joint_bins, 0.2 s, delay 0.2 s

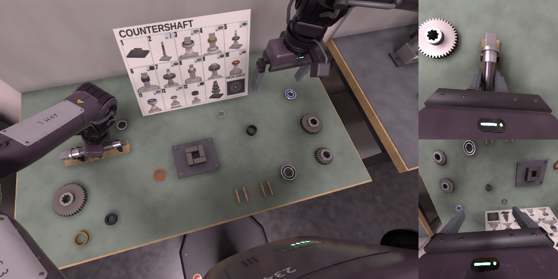R joints 124 36 -112 101 -84 26 151, 485 -168 1144, 0 0 -100, 0 100 0, 110. L joints 94 36 -132 77 -72 -11 43, 520 405 887, 0 49 -87, 100 -2 -1, 27. Torso joints 805. Base. Camera 222 103 1577, 33 -13 -94, -26 -96 5

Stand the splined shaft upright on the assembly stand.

128 128 128 128 128 128 128 255 140 137 136 143 120 135 128 1 128 128 128 128
